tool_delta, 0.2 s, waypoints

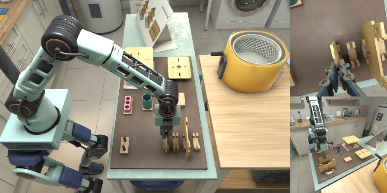R 47 849 445, 0 100 0, 100 0 -2, 5. Base. Camera 953, -4 79 61, 100 5 0

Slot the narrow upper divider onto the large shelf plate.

R509497457499501500495 B500500500
